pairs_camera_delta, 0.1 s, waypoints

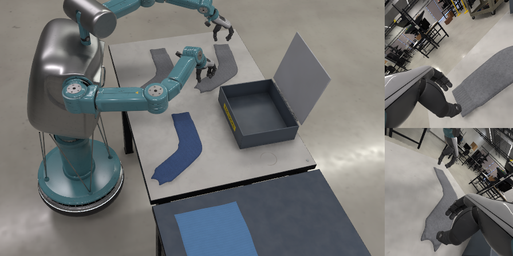R 56 -235 1983, -6 66 75, 73 -48 49, 44, tips 15 17 124, 21 76 125, 4 76 125. L 152 -460 2191, -6 66 75, -98 11 -18, 46, tips 15 -16 124, 21 -77 126, 4 -78 125. Base. Camera 1379, 6 -66 -75

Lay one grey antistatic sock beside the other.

R: position x=+0 y=+0 z=+0 rotation rx=+0.0 ry=+0.5 rz=+0.7 grip=+1 thumb thumb_x=+0 thumb_y=-1 thumb_z=+0 index index_x=+0 index_y=+0 index_z=+1 middle middle_x=+0 middle_y=+1 middle_z=+0 | L: position x=+0 y=+0 z=+0 rotation rx=+0.1 ry=+0.5 rz=+0.0 grip=+1 thumb thumb_x=+0 thumb_y=+0 thumb_z=+0 index index_x=+0 index_y=+0 index_z=+0 middle middle_x=+0 middle_y=+0 middle_z=+0 | base forward=+0 left=-1 turn_left=+0.0
